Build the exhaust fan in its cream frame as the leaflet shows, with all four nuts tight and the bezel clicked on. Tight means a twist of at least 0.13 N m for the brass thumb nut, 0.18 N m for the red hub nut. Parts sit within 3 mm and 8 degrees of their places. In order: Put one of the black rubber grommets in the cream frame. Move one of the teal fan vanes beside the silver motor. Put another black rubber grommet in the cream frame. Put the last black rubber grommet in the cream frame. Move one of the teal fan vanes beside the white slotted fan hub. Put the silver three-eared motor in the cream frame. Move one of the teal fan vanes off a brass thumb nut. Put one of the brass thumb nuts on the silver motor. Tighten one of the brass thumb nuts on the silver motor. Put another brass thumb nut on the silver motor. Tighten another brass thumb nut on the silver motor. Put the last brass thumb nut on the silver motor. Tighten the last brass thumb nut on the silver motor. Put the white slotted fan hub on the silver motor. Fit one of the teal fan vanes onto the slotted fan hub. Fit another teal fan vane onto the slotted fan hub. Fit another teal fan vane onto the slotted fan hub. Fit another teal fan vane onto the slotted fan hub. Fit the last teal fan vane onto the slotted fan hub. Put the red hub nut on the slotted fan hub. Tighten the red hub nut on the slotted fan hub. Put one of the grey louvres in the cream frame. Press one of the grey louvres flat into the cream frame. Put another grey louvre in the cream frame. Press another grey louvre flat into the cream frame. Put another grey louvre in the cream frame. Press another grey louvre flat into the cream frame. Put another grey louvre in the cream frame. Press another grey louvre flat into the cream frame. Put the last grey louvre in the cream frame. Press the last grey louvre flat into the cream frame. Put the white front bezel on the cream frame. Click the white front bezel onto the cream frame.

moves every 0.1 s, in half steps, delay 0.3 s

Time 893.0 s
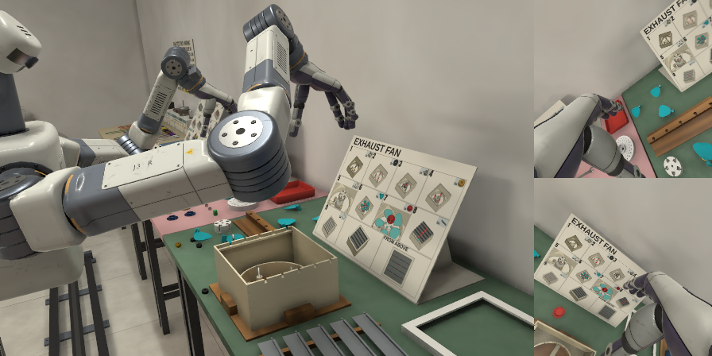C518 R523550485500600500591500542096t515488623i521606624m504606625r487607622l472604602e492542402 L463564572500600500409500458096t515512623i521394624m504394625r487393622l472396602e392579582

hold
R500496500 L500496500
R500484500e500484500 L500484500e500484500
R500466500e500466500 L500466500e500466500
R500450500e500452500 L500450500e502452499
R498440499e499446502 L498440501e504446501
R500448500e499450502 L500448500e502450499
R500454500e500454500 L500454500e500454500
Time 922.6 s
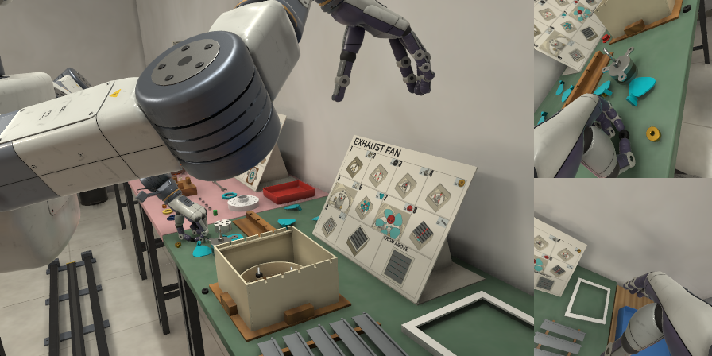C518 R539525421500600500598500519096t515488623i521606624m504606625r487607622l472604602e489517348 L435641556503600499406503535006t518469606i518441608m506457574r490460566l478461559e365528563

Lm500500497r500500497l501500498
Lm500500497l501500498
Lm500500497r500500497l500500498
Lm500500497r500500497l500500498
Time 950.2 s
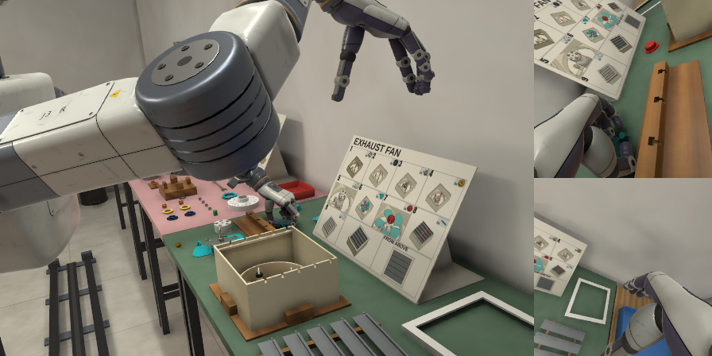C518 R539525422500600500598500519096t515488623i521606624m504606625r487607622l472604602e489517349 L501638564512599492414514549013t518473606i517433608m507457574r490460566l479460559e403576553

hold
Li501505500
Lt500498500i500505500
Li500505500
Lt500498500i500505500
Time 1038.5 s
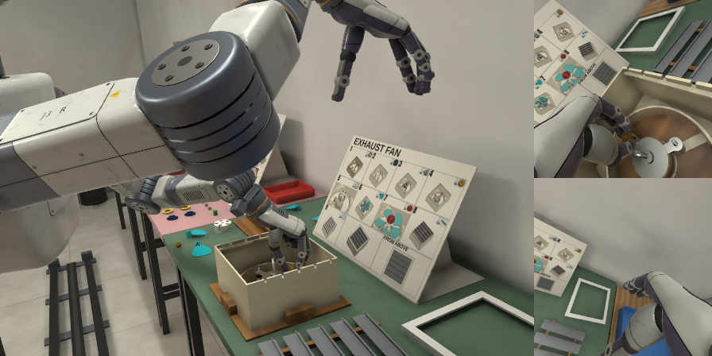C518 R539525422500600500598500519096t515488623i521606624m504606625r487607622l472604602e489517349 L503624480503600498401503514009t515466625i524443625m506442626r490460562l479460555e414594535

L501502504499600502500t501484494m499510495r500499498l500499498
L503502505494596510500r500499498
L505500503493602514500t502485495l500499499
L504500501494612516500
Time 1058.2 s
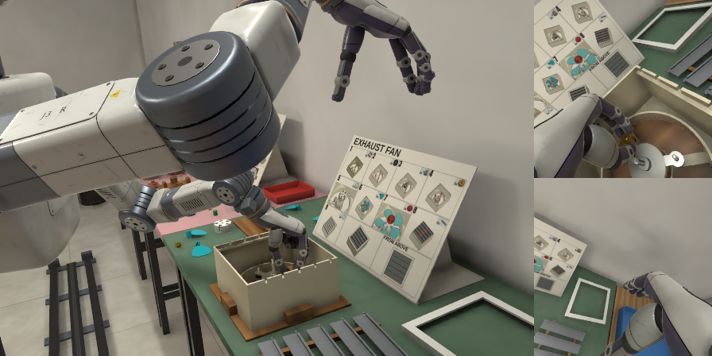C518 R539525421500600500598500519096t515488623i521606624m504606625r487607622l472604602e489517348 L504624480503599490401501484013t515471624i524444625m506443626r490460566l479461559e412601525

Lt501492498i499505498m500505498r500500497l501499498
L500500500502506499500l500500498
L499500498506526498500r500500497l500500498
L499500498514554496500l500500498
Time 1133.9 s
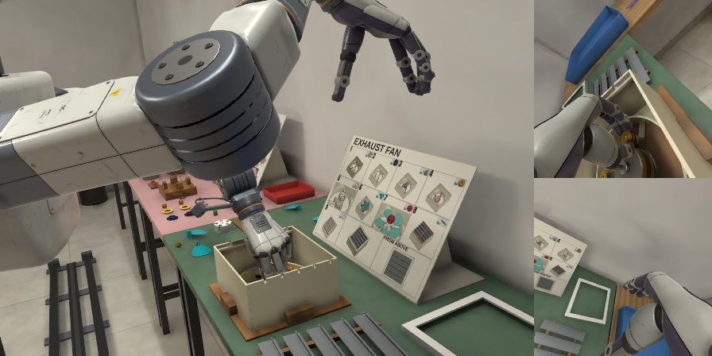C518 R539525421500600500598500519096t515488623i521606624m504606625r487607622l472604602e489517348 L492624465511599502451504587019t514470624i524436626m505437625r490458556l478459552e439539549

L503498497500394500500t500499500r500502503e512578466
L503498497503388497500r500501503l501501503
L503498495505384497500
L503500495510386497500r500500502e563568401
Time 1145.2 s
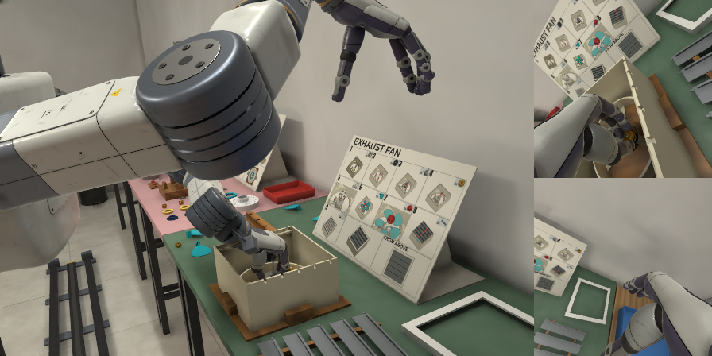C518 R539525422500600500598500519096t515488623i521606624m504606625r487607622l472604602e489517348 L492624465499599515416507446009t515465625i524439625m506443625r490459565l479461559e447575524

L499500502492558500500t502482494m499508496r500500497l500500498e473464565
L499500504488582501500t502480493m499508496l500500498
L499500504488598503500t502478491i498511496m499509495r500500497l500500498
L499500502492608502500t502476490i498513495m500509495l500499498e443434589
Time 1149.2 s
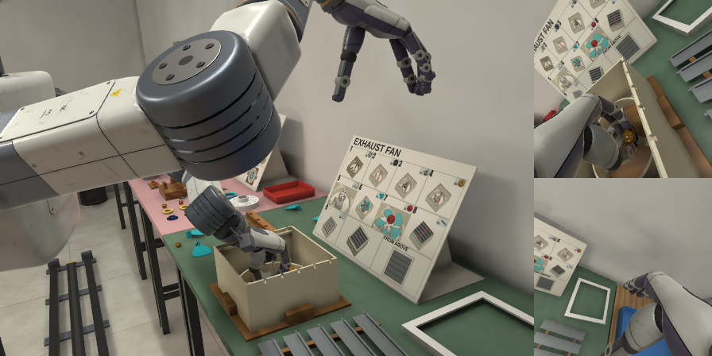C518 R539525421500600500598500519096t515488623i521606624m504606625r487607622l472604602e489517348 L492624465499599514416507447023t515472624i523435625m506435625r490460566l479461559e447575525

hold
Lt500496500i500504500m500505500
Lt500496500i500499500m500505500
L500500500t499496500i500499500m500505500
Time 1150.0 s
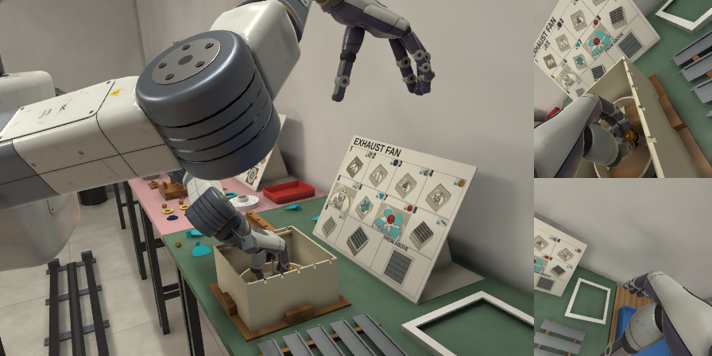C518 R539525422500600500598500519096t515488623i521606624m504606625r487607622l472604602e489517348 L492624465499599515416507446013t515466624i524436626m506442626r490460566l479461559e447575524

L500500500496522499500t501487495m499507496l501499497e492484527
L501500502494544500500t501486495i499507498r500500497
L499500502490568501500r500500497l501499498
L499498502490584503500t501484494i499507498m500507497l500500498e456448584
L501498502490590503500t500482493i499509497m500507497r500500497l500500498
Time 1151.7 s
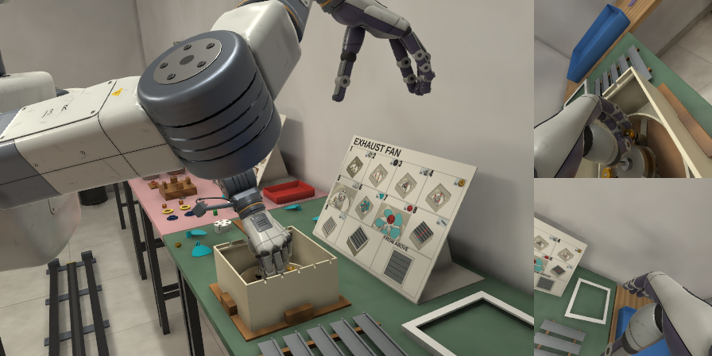C518 R539525422500600500598500519096t515488623i521606624m504606625r487607622l472604602e489517348 L492624466515599503458504591002t515461622i524436626m505452621r490458557l478458551e439538549

L494504493499492504500t500491496i499511496m500497501
L494504493496480507500t500499499i500502499m500499500
L494504491492454510500t500502500i500498500m500498500e469570514
L494504493491430513500t500503500i499496500m500496500e462592512
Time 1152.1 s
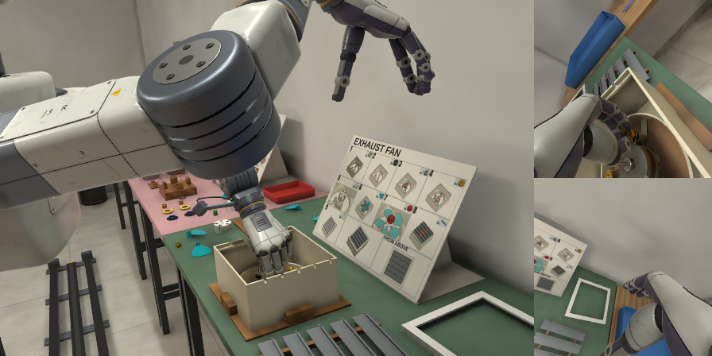C518 R539525422500600500598500519096t515488623i521606624m504606625r487607622l472604602e489517348 L493624466516599502461504592000t515460622i523436626m506452622r490458556l478458551e440536548

L495504495493412512500t500506501i499494500m501488502r500501501l500501501
L494504493496404507500t501508501i500498500m501483503r500503503l500500503
L496504493496400501500t501508502i501502500m501481504r500501506l500501503
L500502492498400499500t500504501m501481505r500501505l501502506e521574453
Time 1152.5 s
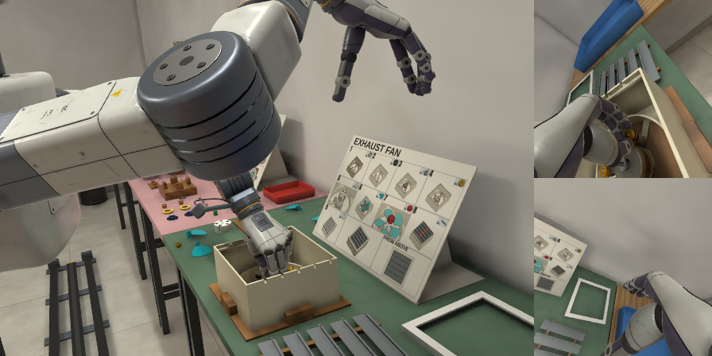C518 R539525422500600500598500519096t515488623i521606624m504606625r487607622l472604602e489517348 L493624466510599502438504578006t514463622i523435626m505451621r490458556l478458551e435547550

L503502495502398499500m501490503e541566436
L505500497506402498500m500502501r500500502l500500503
L501500498506428498500m500506500r500500502l500500502
L499498498506464498500r500500502
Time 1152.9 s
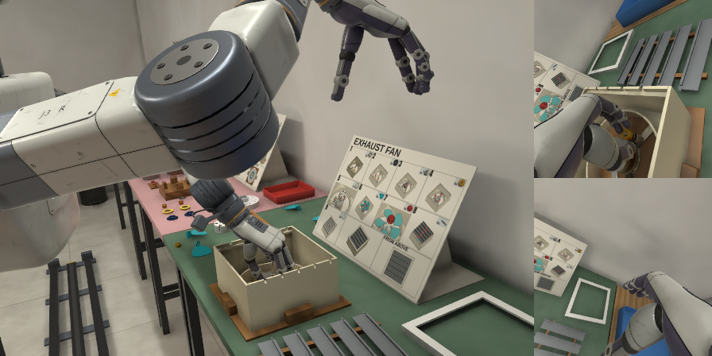C518 R539525422500600500598500519096t515488623i521606624m504606625r487607622l472604602e489517348 L492624465505600504403504526024t515472624i524434626m506432625r490460561l478460555e434562546

L498500501504488499500r500500502
L500500500r500500502
hold
Lt500496500i500506500m500506500
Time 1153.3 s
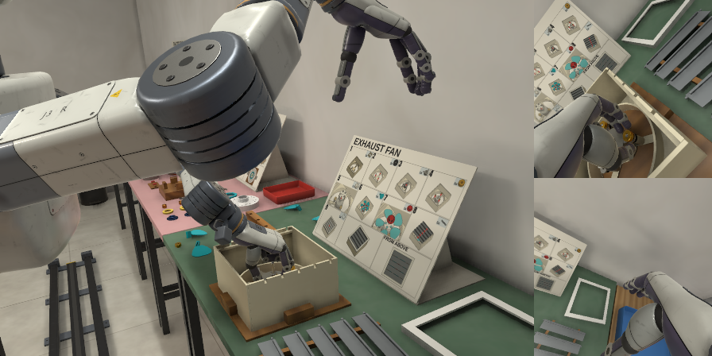C518 R539525421500600500598500519096t515488623i521606624m504606625r487607622l472604602e489517348 L492624465502600509402504479022t515471624i524435626m507434626r490460564l478461559e441571535

L500500500
Lt500496500i500506499m500506499
Lt500496500i500502499m500506499
Lt500496500m500501499
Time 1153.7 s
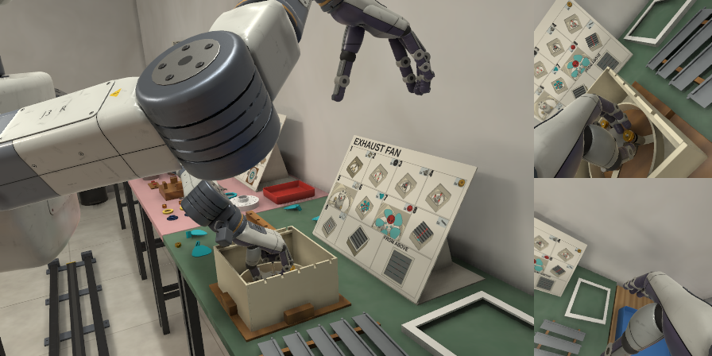C518 R539525422500600500598500519096t515488623i521606624m504606625r487607622l472604602e489517349 L492624465502600510403504478020t515471624i524436626m507436626r490460566l478461559e441571535

Lt500499500i499502500m500501500
Lt501491497i498507498m499504498r500499498l500500499
Lt501484494i498510497m499508496r500500497l501500497
Lt502482493i498512496m499509496
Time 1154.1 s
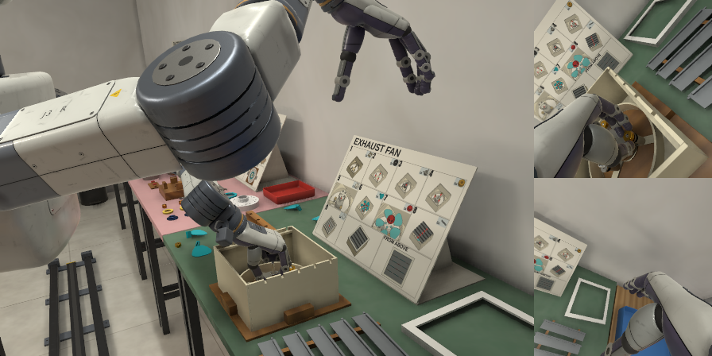C518 R539525422500600500598500519096t515488623i521606624m504606625r487607622l472604602e489517348 L492624465502599510403505478012t515467625i524439626m507441625r490460566l478461559e441571535

Li498512496m500509497r500500497
L500500500498508501500t501483494m500508497r500500497l501500498
L501500502496528501500l500500498
L499500502494552502500r500500497l500500498e471464549
L498500501496570499500t501482493i498512496l500500498
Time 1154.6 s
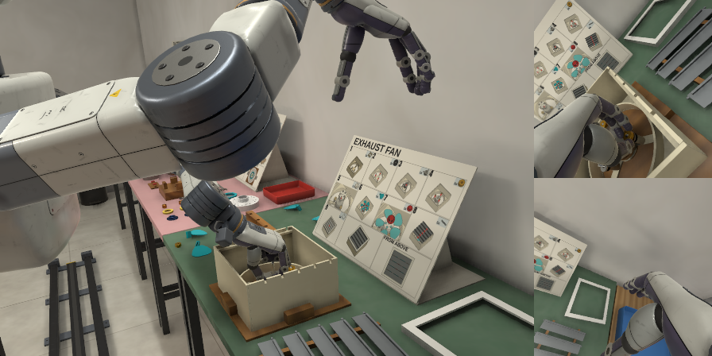C518 R539525421500600500598500519096t515488623i521606624m504606625r487607622l472604602e489517348 L492624465502599510403505478008t516464624i524440626m506443624r490460563l479461556e441571535

L498500501496576499500t501483494m500505498r500499497l500499498
L498500499498580501500l500499498
L497500497499582502500t501482493i497515494e483440537
L497500495500584500500t500481493i496517494r499499499l500499499
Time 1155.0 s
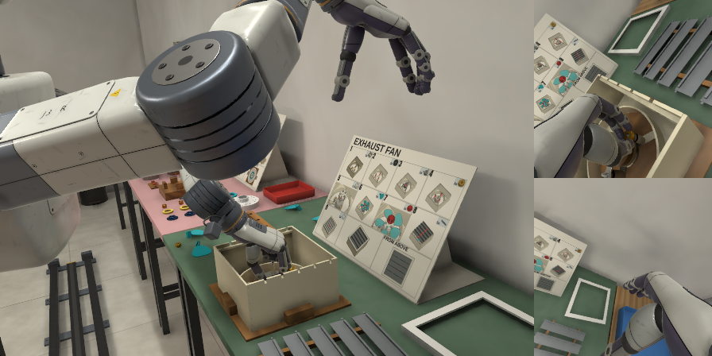C518 R539525422500600500598500519096t515488623i521606624m504606625r487607622l472604602e489517348 L492624465504600506400504507007t515464624i524440626m506446624r490460559l479461554e437566542

L495500495501584498500m500501500l500499499
L494502493503582495500t497482493m500499501r500499499e523428502
L494502493504570493500i497519493m500497502r500499499l500499499e530432494
L494500493502542493500e523454492
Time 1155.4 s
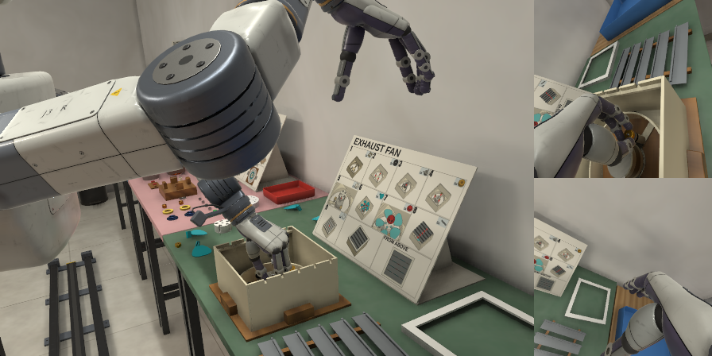C518 R539525422500600500598500519096t515488623i521606624m504606625r487607622l472604602e489517348 L492624466507600503418503558005t518463623i525439626m506449622r490459557l478459552e433555550

Le511480495
hold
Lt504483494i497516495m500504498r500499500
Lt503487495i498512496
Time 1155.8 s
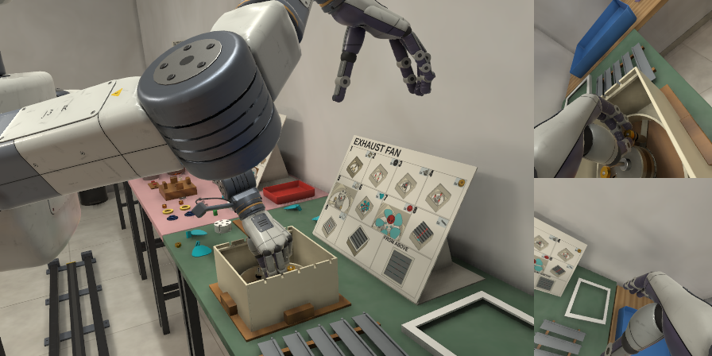C518 R539525422500600500598500519096t515488623i521606624m504606625r487607622l472604602e489517348 L493624466513599502451505587003t515462623i524438627m505451622r490458556l478458551e437543550

Lt501495498i499505498m500502499
Lt500501500i500499500m500499500r500501500
Lt500503500i500497500m500497500
Lt500505500i500496500m500494500
Lt501516502i500491499m500485501r500501504l500502503
Lt501521503m501481502
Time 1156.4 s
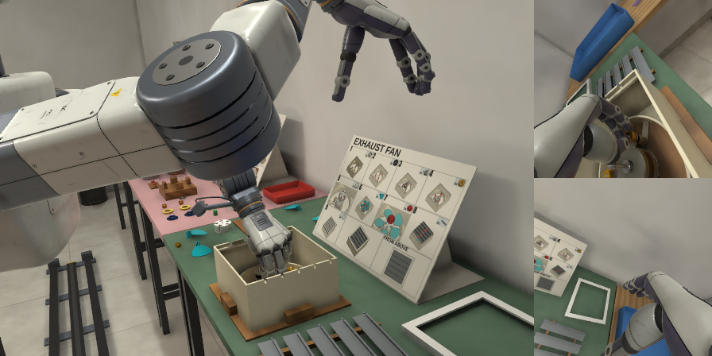C518 R539525422500600500598500519096t515488623i521606624m504606625r487607622l472604602e489517348 L493623465513599501452505588000t513458622i524439626m505449623r490457556l478458551e437542550

L496506499t502523503i500496499m501481502l501502506
Lt501509502m501494502r500501505l501500504
Lt501500501m500501501l501500502
Lt500496500r500500504l500500502
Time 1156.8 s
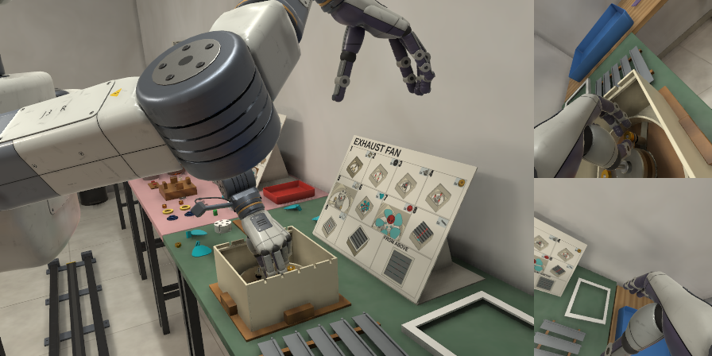C518 R539525421500600500598500519096t515488623i521606624m504606625r487607622l472604602e489517348 L492624465513599501453505588021t514469623i524431625m505436624r490459559l478460553e437542550

L500500500499486504500t500496500m500502500r500500502
L502498499498472507500r500500502l500500502
L500490500497472505500
L501478502499486502500
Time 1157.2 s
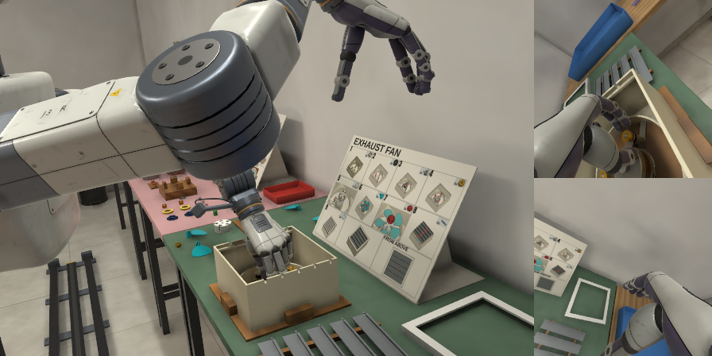C518 R539525422500600500598500519096t515488623i521606624m504606625r487607622l472604602e489517348 L492624465512599501452505588032t515477625i524431625m506430625r490460564l479460557e437542550

L500474500l500501501
L502474499
L500484500
L500492500l501500500
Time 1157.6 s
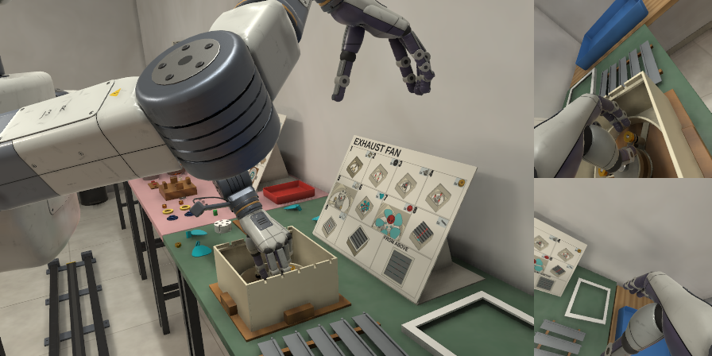C518 R539525422500600500598500519096t515488623i521606624m504606625r487607622l472604602e489517348 L492622465509600501440504580030t515475625i524431625m506431625r490460566l478460559e435545551

hold
hold
hold
L500474500
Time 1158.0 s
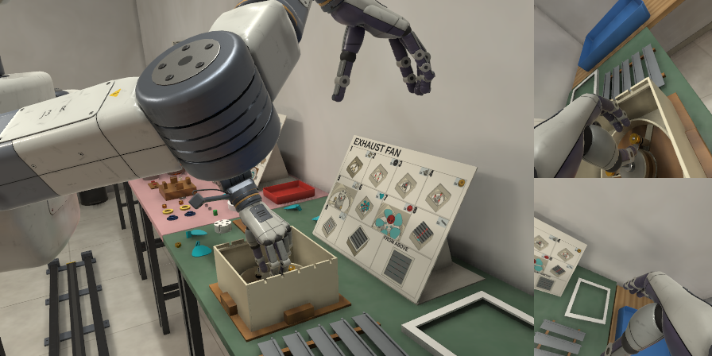C518 R539525421500600500598500519096t515488623i521606624m504606625r487607622l472604602e489517348 L492619465509600502440504580030t515475625i524431625m506431625r490460566l478461560e435543551

L495448505500502500500
L478434528500512500500
L456442555501524502500
L440460578499532502500
L432478588499536502500
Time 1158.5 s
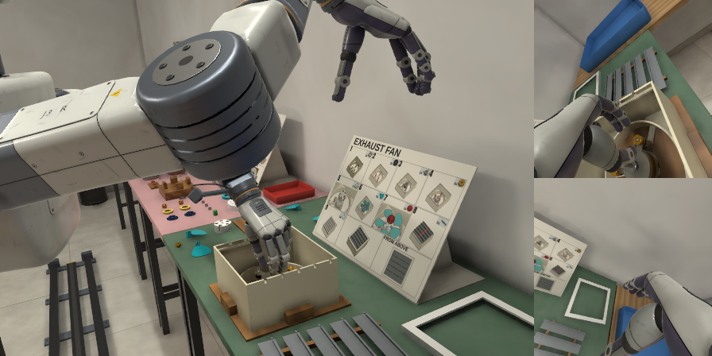C518 R539525421500600500598500519096t515488623i521606624m504606625r487607622l472604602e489517348 L492614465509600501440504580030t515475625i524431625m506431625r490460566l479461559e434540552

L428492591499538502500
L428496589499540502500
L427500587499540504500
L430504588499540504500
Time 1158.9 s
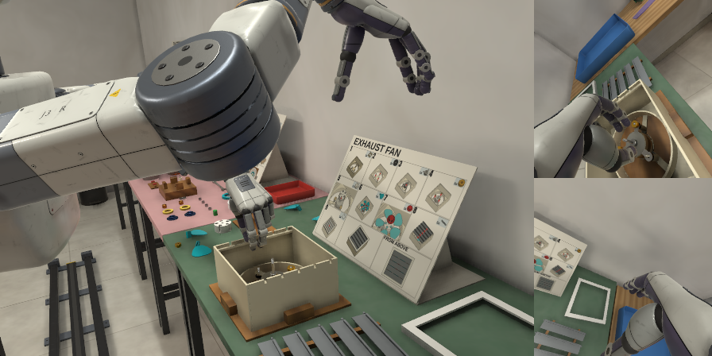C518 R539525421500600500598500519096t515488623i521606624m504606625r487607622l472604602e489517348 L481605478508600500456504590030t515475625i524431625m506431625r490460566l479461559e419533560

L428510591499538504500
L428514591499538504500
L428520591501540504500
L430524588501540504500
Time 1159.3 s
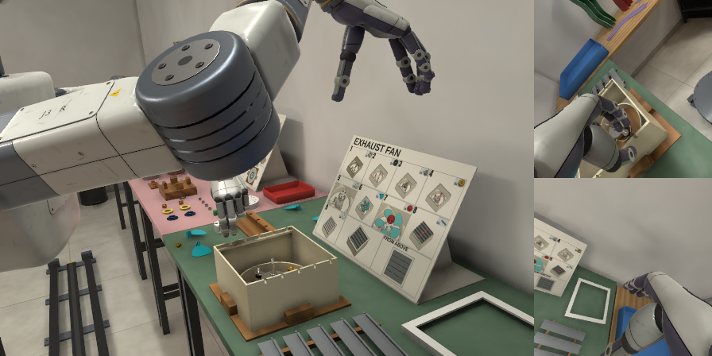C518 R539525421500600500598500519096t515488623i521606624m504606625r487607622l472604602e489517348 L467605495507600497481504598030t515475625i524431625m506431625r490460566l479461559e399534566

L429530586501538504500
L431536586501538504500
L431540586502538506500
L431542586503536505500
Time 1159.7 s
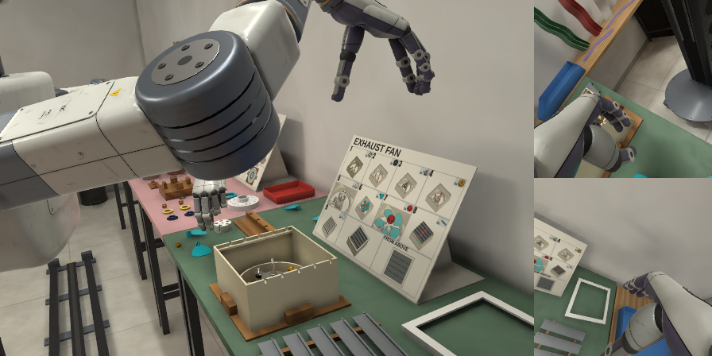C518 R539525422500600500598500519096t515488623i521606624m504606625r487607622l472604602e489517348 L454608512504600495507505600030t515475625i524431625m506431625r490460566l479461559e386535567

L431544586503536503500
L431546584503536503500
L434544581503536503500
L440542573503534503500
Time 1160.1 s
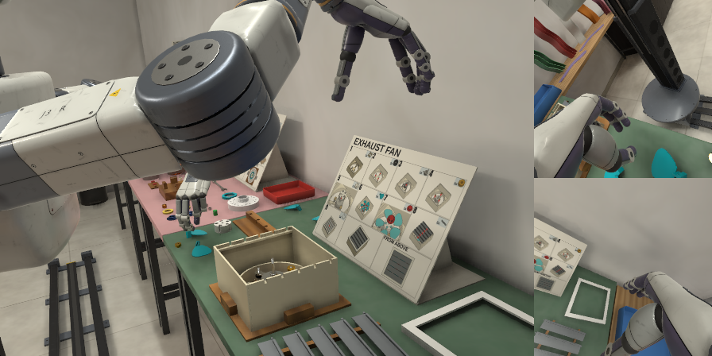C518 R539525422500600500598500519096t515488623i521606624m504606625r487607622l472604602e489517348 L440615529501600495531505595030t515475625i524431625m506431625r490460566l479461559e379535566

L456542555503524503500
L475542531502514501500
L492528510
L499512502
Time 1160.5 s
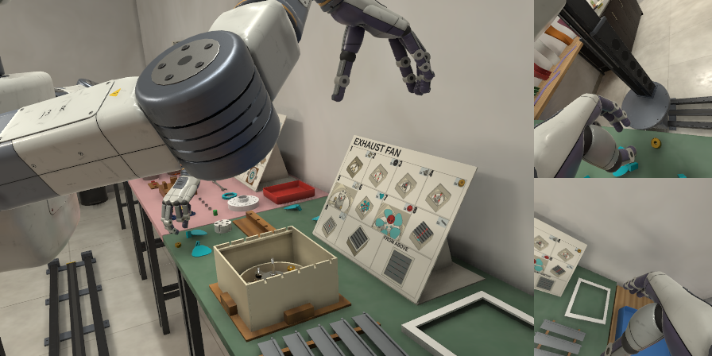C518 R539525422500600500598500519096t515488623i521606624m504606625r487607622l472604602e489517348 L428623544499600496552504585030t515475625i524431625m506431625r490460566l479461559e376535566

hold
hold
L502514499
L504528499501500502500
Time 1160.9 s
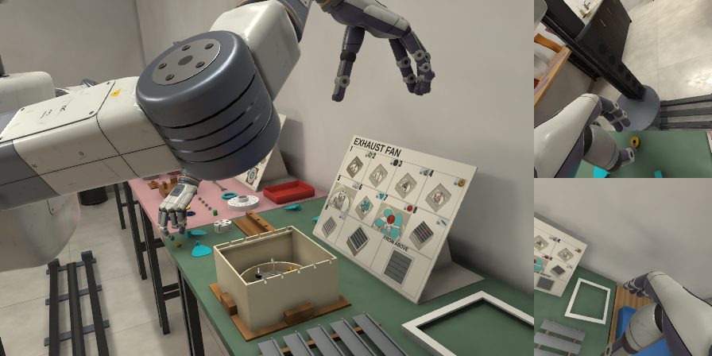C518 R539525422500600500598500519096t515488623i521606624m504606625r487607622l472604602e489517348 L425629548498600496557504582030t515475625i524431625m506431625r490460566l479461559e378536566

L504532499
L502528499
L499522498
L498516499
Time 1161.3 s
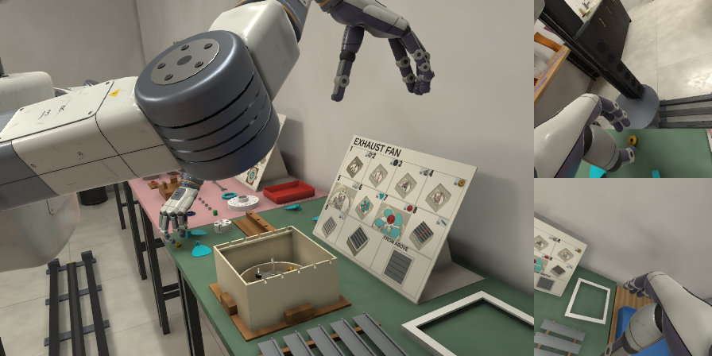C518 R539525421500600500598500519096t515488623i521606624m504606625r487607622l472604602e489517348 L425632548497600497557504582030t515475625i524431625m506431625r490460566l479461559e379537566

L500508500
hold
hold
Lt500495500i500504500m500505500
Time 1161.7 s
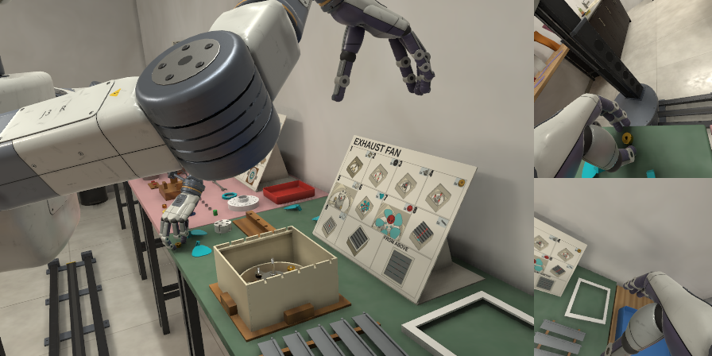C518 R539525421500600500598500519096t515488623i521606624m504606625r487607622l472604602e489517348 L425636548497600497557504582030t515475624i524431625m506431625r490460566l479461559e382538566

hold
Lt500495500m500505500
Lt500494500i500504501m500505500
Lm500505500
Lt500494500i499505500m500505500
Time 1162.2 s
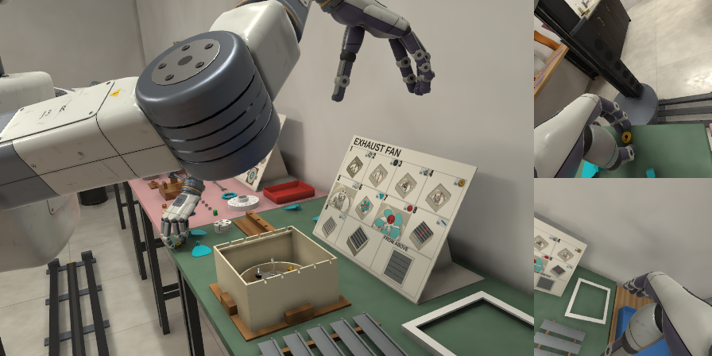C518 R539525421500600500598500519096t515488623i521606624m504606625r487607622l472604602e489517348 L425636548497600497557504582023t515473625i524434625m506435625r490460566l479461559e382538566

Lt500493500i499507500m500506500
Lt500493499i500507499m500506499
Lt500497499i500506500m500501500
Lt500492498i500502499m500502499
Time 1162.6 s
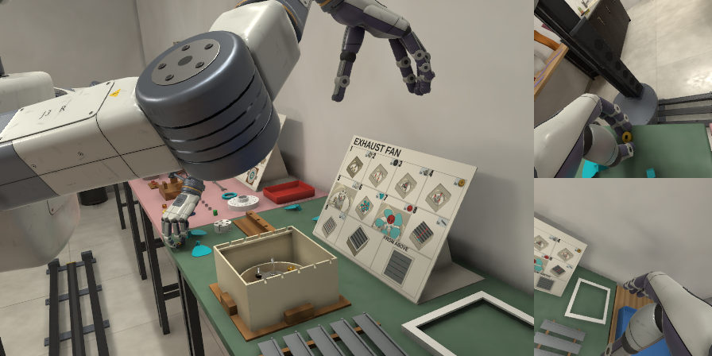C518 R539525421500600500598500519096t515488623i521606624m504606625r487607622l472604602e489517348 L425636548497600497557504582015t515469625i524439626m506441626r490460566l479461559e382538566

Lt501487496i499503498m500504498r500500498l500500498
Lt501483495i499504498m500506497r500500497
Li499506498l501500497
Lt501486496r500500497
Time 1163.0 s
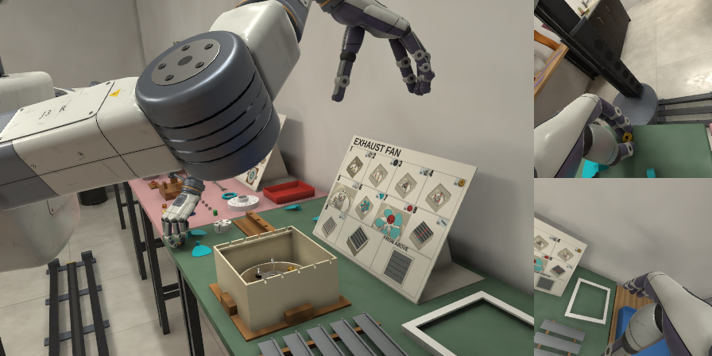C518 R539525421500600500598500519096t515488623i521606624m504606625r487607622l472604602e489517348 L425636548497600497557504582011t515468625i524442626m506443626r490460566l479461559e382538566

Lr500500497l501499497
Li498506498r500500497
hold
Lr500500497l500500498
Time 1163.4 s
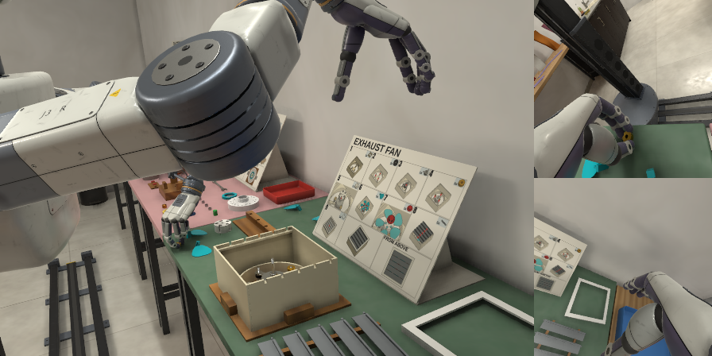C518 R539525421500600500598500519096t515488623i521606624m504606625r487607622l472604602e489517348 L425636548497600497557504582009t516466625i525442626m507443626r490460563l479461557e382538566

L499492498
L501482496498498501500
L514466484500490500500r499499498l500499498
L529456468500478500500
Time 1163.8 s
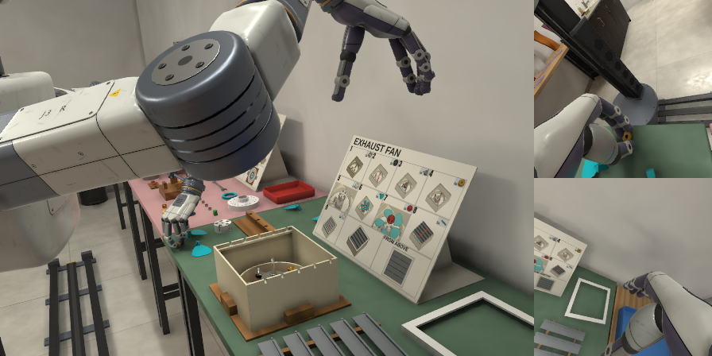C518 R539525421500600500598500519096t515488623i521606624m504606625r487607622l472604602e489517348 L425636548497600497557504582009t516466625i524442626m507443626r491460559l479460553e382538566

L549444448500464500500
L561438433500454500500r500498499l500499499
L567436425500450500500
L567436425498448501500
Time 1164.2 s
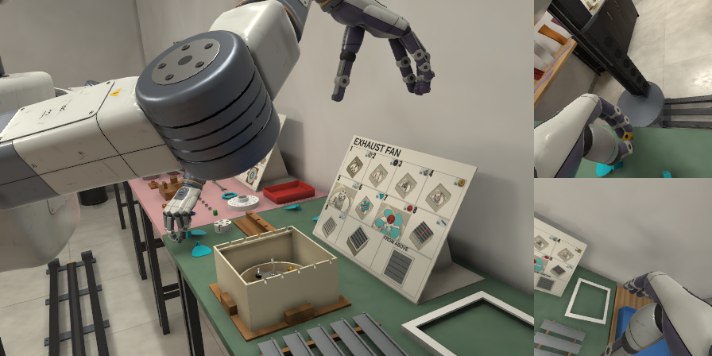C518 R539525422500600500598500519096t515488623i521606624m504606625r487607622l472604602e489517348 L429629543498600497549504587009t516466625i524442626m507443626r490459557l479459551e380537566

L569438422498446499500
L572442419499444498500
L574452417500444500500
L577458416500442500500
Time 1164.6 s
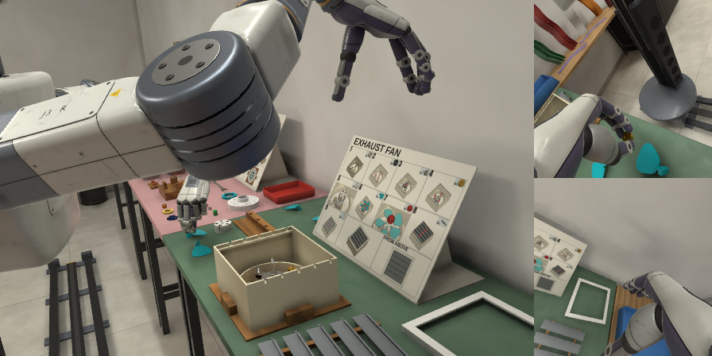C518 R539525422500600500598500519096t515488623i521606624m504606625r487607622l472604602e489517348 L442617529498600496517504598009t516466625i524442626m507443626r490458556l478458551e379536566

L581468413499440498500
L580478411499438498500e550500503
L578490412499440498500
L575496414499442498500
